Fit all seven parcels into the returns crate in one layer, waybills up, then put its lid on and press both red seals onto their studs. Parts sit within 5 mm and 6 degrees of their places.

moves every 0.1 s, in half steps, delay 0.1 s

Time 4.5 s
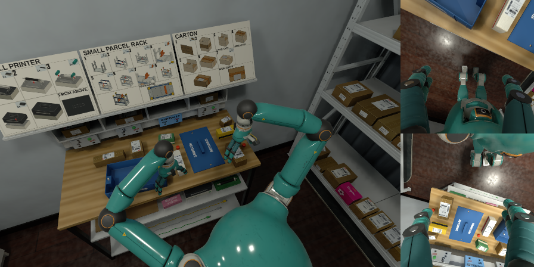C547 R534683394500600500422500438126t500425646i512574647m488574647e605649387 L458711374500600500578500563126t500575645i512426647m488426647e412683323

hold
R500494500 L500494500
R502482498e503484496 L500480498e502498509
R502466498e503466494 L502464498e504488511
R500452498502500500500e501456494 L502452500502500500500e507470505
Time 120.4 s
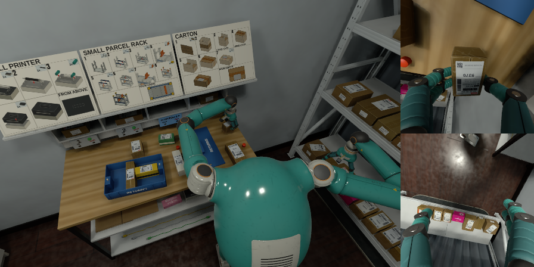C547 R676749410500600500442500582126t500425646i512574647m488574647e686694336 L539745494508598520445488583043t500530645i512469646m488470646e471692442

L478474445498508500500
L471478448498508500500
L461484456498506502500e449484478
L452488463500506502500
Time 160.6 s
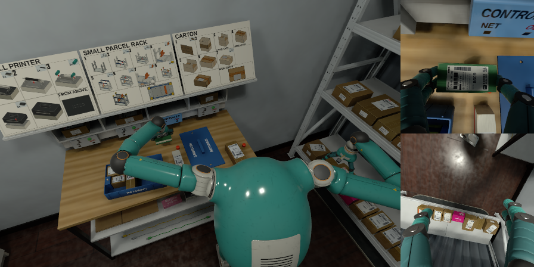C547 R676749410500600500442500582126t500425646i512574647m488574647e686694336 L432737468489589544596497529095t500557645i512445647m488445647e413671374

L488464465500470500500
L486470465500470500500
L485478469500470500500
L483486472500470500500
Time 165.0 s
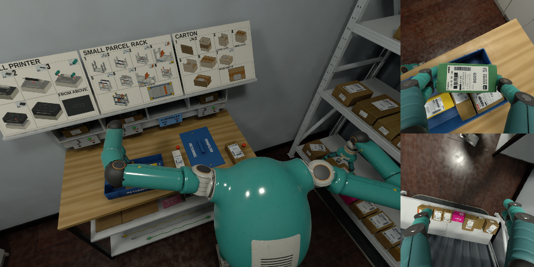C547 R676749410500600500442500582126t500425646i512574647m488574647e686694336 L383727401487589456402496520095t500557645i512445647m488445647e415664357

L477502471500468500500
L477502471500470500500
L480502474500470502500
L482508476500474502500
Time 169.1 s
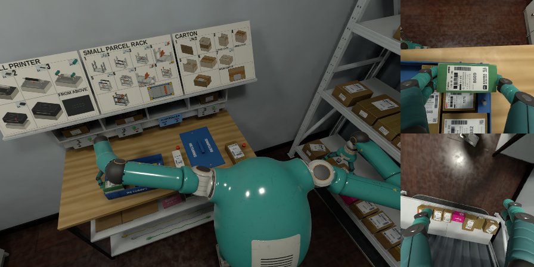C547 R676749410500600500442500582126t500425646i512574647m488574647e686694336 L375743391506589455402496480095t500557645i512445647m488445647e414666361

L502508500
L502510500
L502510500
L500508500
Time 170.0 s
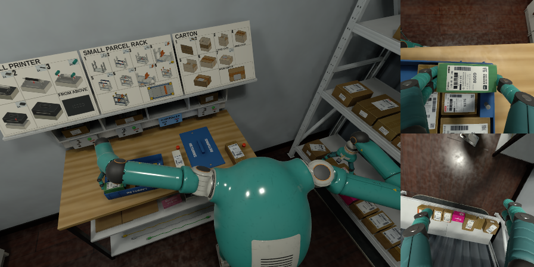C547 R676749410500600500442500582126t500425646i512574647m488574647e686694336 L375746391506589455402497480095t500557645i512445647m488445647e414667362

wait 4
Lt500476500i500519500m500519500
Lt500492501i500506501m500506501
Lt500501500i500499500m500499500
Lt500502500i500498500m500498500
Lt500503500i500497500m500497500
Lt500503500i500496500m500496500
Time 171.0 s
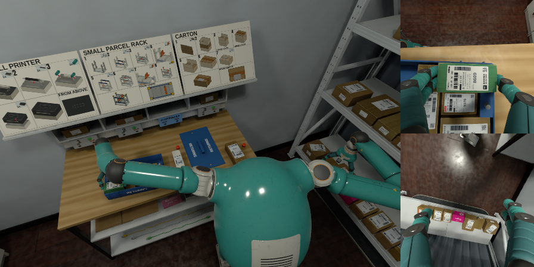C547 R676749410500600500442500582126t500425646i512574647m488574647e686694336 L375746391506589455402496480099t500559645i512443647m488443647e414667361

Lt500505500i500495500m500494500
Lt500503500i500497500m500494500
Lm500497500
hold
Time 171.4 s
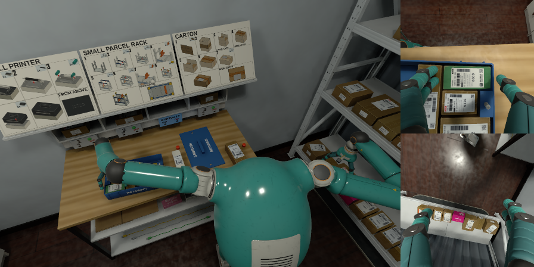C547 R676749410500600500442500582126t500425646i512574647m488574647e686694336 L375746391506589455402496480110t500564645i512438647m488437647e414667361

Lt500499500m500501500
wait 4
L498494500
L498488500
L500480500
L502472500500502500500
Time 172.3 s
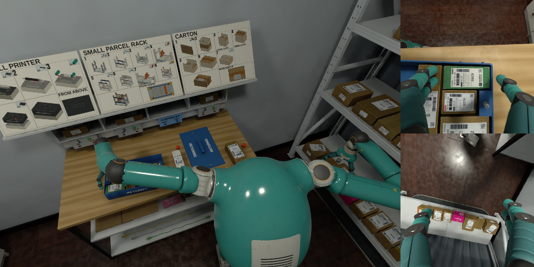C547 R676749410500600500442500582126t500425646i512574647m488574647e686694336 L375745391506589455402496480109t500563645i512438647m488437647e414667361

L504466503500506500500
L507460505500512500500
L511458506500518500500
L515460507498524500500
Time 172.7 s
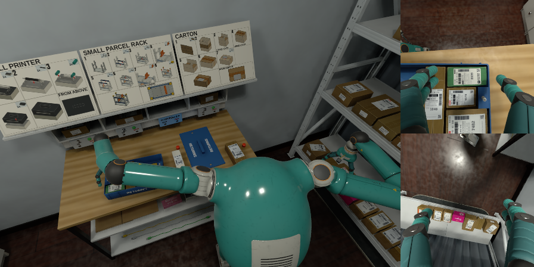C547 R676749410500600500442500582126t500425646i512574647m488574647e686694336 L376738392504589455401496484108t500563645i512438647m488437647e415665359

L515466507498524500500
L513474508500520500500
L509480506500516500500
L507486503500512498500
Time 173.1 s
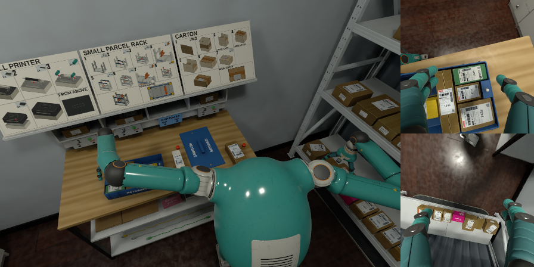C547 R676749410500600500442500582126t500425646i512574647m488574647e686694336 L379730393496589455400496501108t500563645i512438647m488437647e416662356

hold
L502498500
hold
hold
L509500506t500496500i500503500m500504500
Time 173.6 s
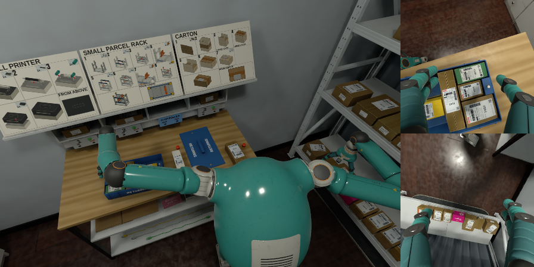C547 R676749410500600500442500582126t500425646i512574647m488574647e686694336 L380728394494589455400497506108t500563645i512438647m488437647e416661355

L520500512502498500500t500488500i500511500m500512500
L536502517506496501500i500511500
L545504521508494501500t500492500i500511500m500511500
L556504527508492501500t500495500i500511500m500511500
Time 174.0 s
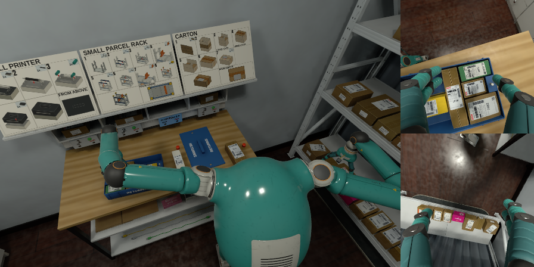C547 R676749410500600500442500582126t500425646i512574647m488574647e686694336 L384728396495590457400496505090t500554645i512446647m488447647e416661354

L566504531510490502500t500496500i500504500m500505500
L569504535510490502500t500494500i500504500m500505500e499504494
L571504536510492500500t500502500i500501500m500501500e496508497
L569504535510492500500t500496500i500508499m500508499
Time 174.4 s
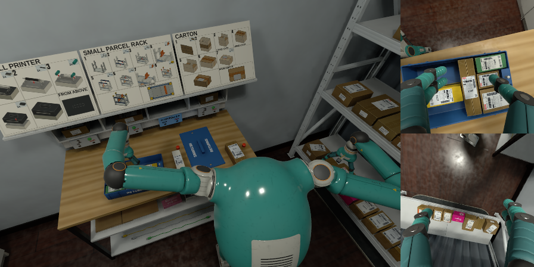C547 R676749410500600500442500582126t500425646i512574647m488574647e686694336 L397729402495593463400494498077t500548645i512454647m488455647e417661353

L569502533512490500500t500499500i500503500m500502500
L571502536510490500500t500495500i500501500
L570504538510492500500t500493500i500504500m500504500
L570506538510492502500t500484499i500512499m500512499
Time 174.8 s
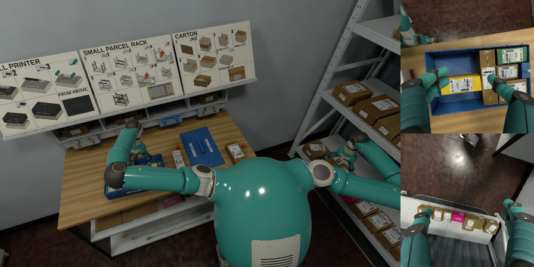C547 R676749410500600500442500582126t500425646i512574647m488574647e686694336 L412730410497595470401494491071t500546645i512459647m488459647e416661354

L571504536512490502500t500499500i500499500m500499500
L569504535512490500500t500504500
L569504535510492500500
L569506535510492500500
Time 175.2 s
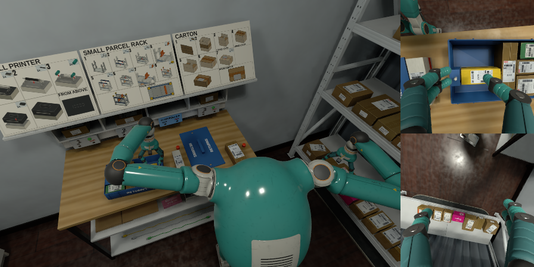C547 R676749410500600500442500582126t500425646i512574647m488574647e686694336 L427731418497597478402493484062t500540645i512461647m488461647e415663358

L567508535510492500500
L565514532510492500500m500499500
L564522530510492502500
L558532529508492501500
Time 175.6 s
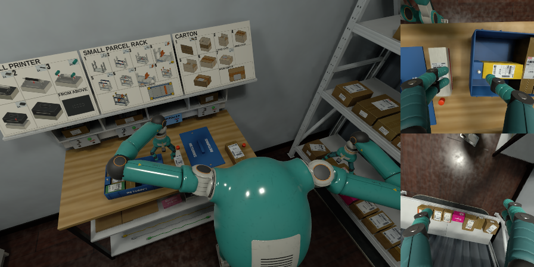C547 R676749410500600500442500582126t500425646i512574647m488574647e686694336 L442733425498599485403494478068t500543645i512458647m488458647e414666366

L552538528508494501500
L542540524506494501500
L537538519504496501500
L528530513504496501500
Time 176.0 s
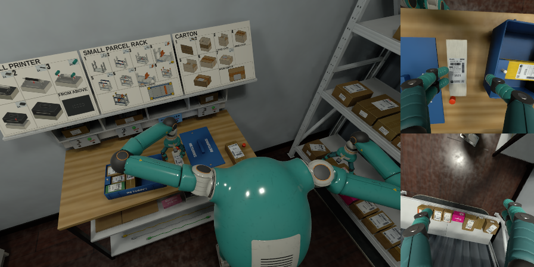C547 R676749410500600500442500582126t500425646i512574647m488574647e686694336 L453741431497599490404494472068t500543645i512458647m488458647e413671376

L521520510
L511510506
L504504503
hold
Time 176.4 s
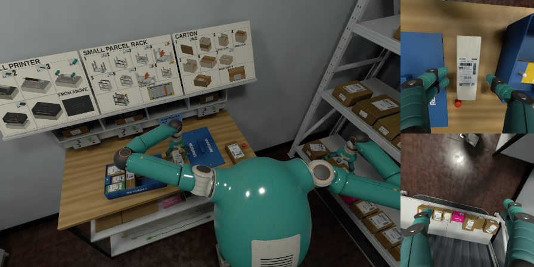C547 R676749410500600500442500582126t500425646i512574647m488574647e686694336 L458745433497600491405494471068t500543645i512458647m488458647e414675381

hold
L498504500
L498508502
L500510502500500502500
L500512500
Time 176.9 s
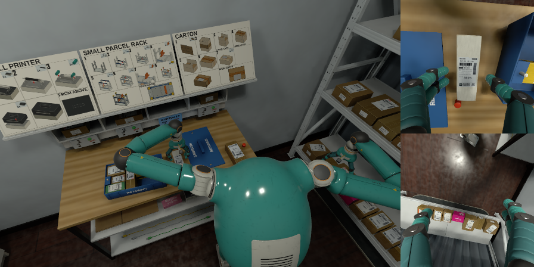C547 R676749410500600500442500582126t500425646i512574647m488574647e686694336 L458746433497600492405494471068t500543645i512458647m488458647e414675381

L498518500
L498522500e501500504
L498524500
L498522502
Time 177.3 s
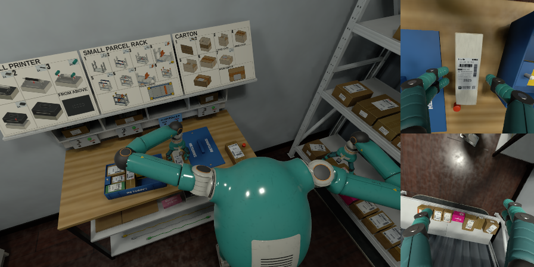C547 R676749410500600500442500582126t500425646i512574647m488574647e686694336 L457750433496600491405493471068t500543645i512458647m488458647e414676382

L498520502
L500516500
L500512498
L502508500
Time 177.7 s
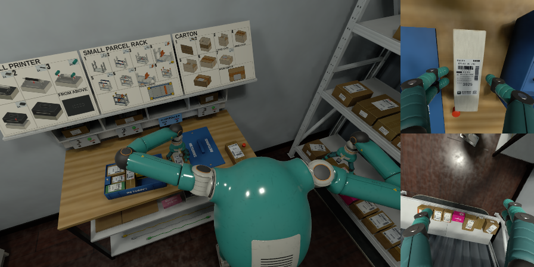C547 R676749410500600500442500582126t500425646i512574647m488574647e686694336 L457754434496600491405493471068t500543645i512458647m488458647e414677383

hold
hold
hold
L498500500t500495500i500505500m500505500
hold
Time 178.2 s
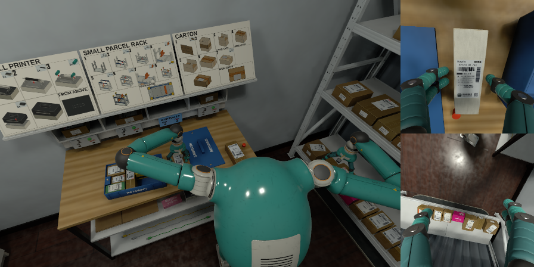C547 R676749410500600500442500582126t500425646i512574647m488574647e686694336 L457755434496600491405493471068t500543645i512458647m488458647e414677383

L498500500t500495500i500505500m500505500
Lt500495500i500505500m500505500
Lt500495500i500505500m500505500
Lt500495500i500505500m500505500
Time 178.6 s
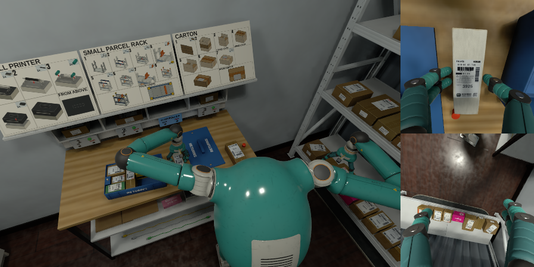C547 R676749410500600500442500582126t500425646i512574647m488574647e686694336 L457755434496600491405493471055t500537645i512464647m488464647e414677383

Lt500495500i500505500m500505500
Lt500495500i500505500m500505500
Lt500495500i500501500m500505500
Lt500494499i500505499m500505499
Lt500483495i500514497m500513497
Lt500473490i500522494m500521494
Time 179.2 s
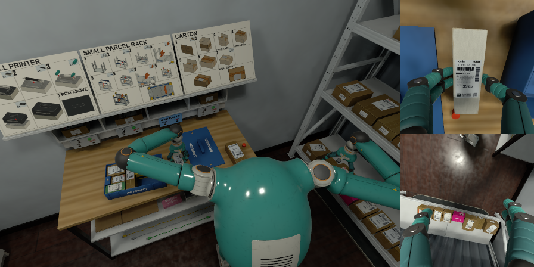C547 R676749410500600500442500582126t500425646i512574647m488574647e686694336 L457755434496600491405493471046t500532646i512468647m488469647e414677383

Lt500472490i500522494m500522494
Lt500472490i500523493m500523493
Li500524493
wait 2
L500492500
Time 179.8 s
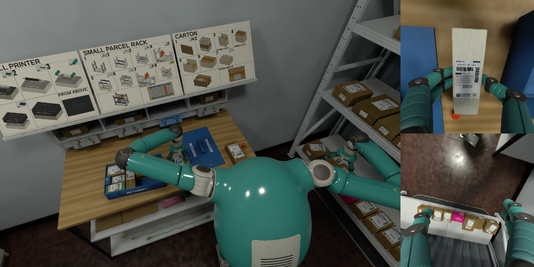C547 R676749410500600500442500582126t500425646i512574647m488574647e686694336 L457755434496600491405494471043t500530645i512470647m488470646e414677383

L500484500
L500474502
L499466504
L498454502
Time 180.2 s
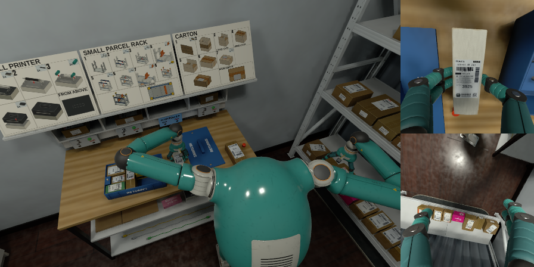C547 R676749410500600500442500582126t500425646i512574647m488574647e686694336 L457752434496600491405494471043t500530645i512470647m488470646e414676382

L498448502500504500500
L493450503500508500500
L491456502500512500500
L487460504500520500500
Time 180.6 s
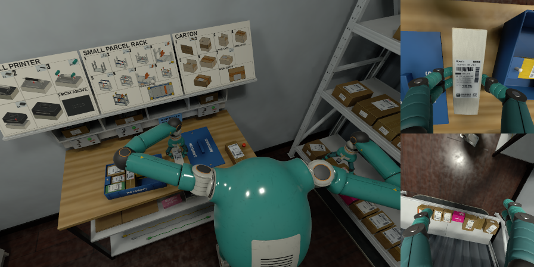C547 R676749410500600500442500582126t500425646i512574647m488574647e686694336 L456742434496600492404494474043t500530645i512470647m488470646e414673380

L486466501500524502500
L483470503500528500500
L481472505500530500500
L477474504498530500500
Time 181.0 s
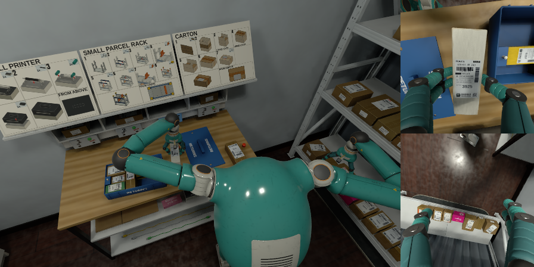C547 R676749410500600500442500582126t500425646i512574647m488574647e686694336 L453735435494600493401493490043t500530645i512470647m488470646e414671378

L477476504498532500500
L477482502500532500500
L476486500500530502500
L474492497500530502500
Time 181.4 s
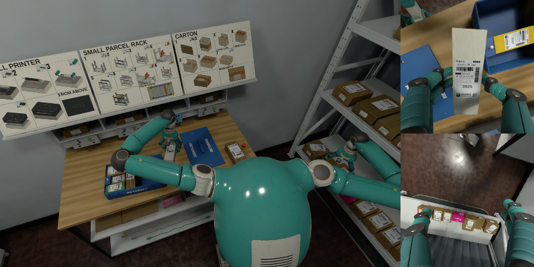C547 R676749410500600500442500582126t500425646i512574647m488574647e686694336 L448730436493600494401494514043t500530645i512470647m488470646e414669375

L472494497500530500500
L470496496500532500500
L470498498500532500500
L470500498500530500500
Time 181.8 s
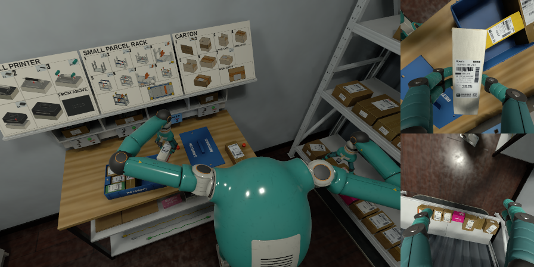C547 R676749410500600500442500582126t500425646i512574647m488574647e686694336 L442729435491599495407493536043t500530645i512470647m488470646e414668371

L470502498500530500500
L470502498500530502500
L470500498500532500500
L470498496500532500500
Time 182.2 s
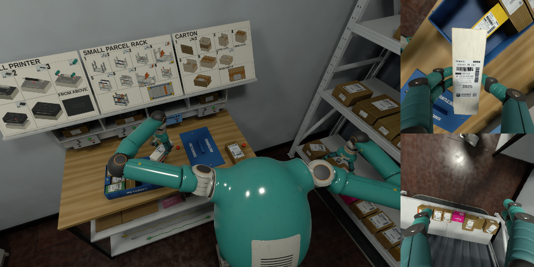C547 R676749410500600500442500582126t500425646i512574647m488574647e686694336 L436729435490599497417493556043t500530645i512470647m488470646e414666367

L471498495500530500500
L470498496500530500500
L470498496500532500500e501500482
L470498496500532502500
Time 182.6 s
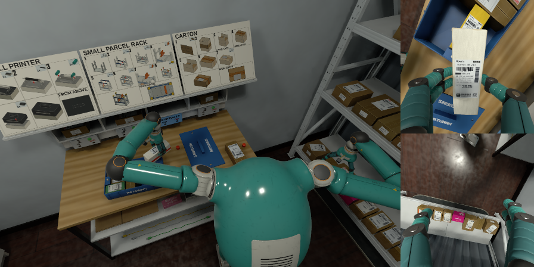C547 R676749410500600500442500582126t500425646i512574647m488574647e686694336 L429729434490600499433494574043t500530645i512470647m488470646e415664363

L472498499500530502500
L470498498500530500500
L468500496500532500500
L470502496500530500500
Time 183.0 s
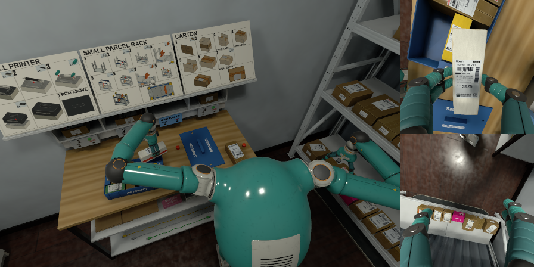C547 R676749410500600500442500582126t500425646i512574647m488574647e686694336 L423729434490599502451494587043t500530645i512470647m488470646e415664360

L472504497500528500500
L472510495500524500500
L475516493500520500500
L481520492500514500500
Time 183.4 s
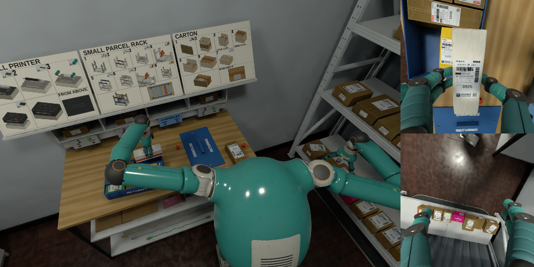C547 R676749410500600500442500582126t500425646i512574647m488574647e686694336 L417730433491599504471494595043t500530645i512470647m488470646e415663357

L487522494500510500500
L491518494
L493512497
L496506497
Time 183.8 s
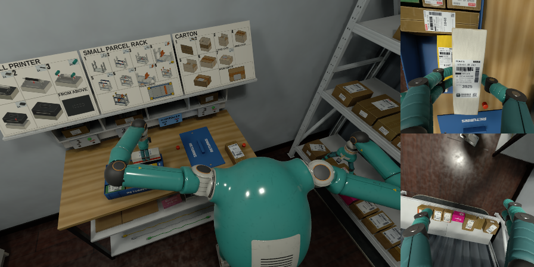C547 R676749410500600500442500582126t500425646i512574647m488574647e686694336 L413735432491600504478494597043t500530645i512470647m488470646e416663356

hold
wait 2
L500500500
L500502500500502500500
hold
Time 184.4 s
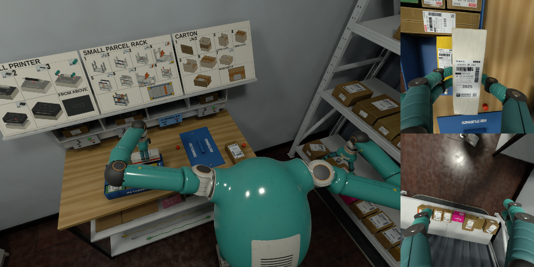C547 R676749410500600500442500582126t500425646i512574647m488574647e686694336 L413735432491600504478494597043t500530645i512470647m488470646e416662356

L502502502
L502504502
L502506502498500500500
L502506502
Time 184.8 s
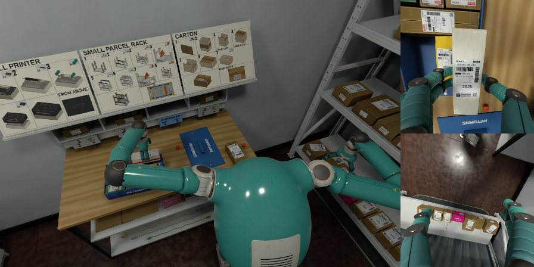C547 R676749410500600500442500582126t500425646i512574647m488574647e686694336 L413736432491600504479494598043t500530645i512470647m488470646e416663356

L502506502
L502504502
hold
hold
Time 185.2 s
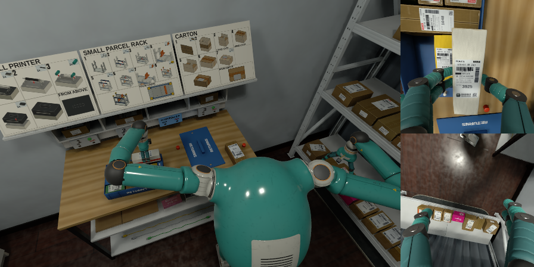C547 R676749410500600500442500582126t500425646i512574647m488574647e686694336 L413738432491600503479495598043t500530645i512470647m488470646e415663357

L500500500
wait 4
L500500500
L500502500
L500504500
L500506500
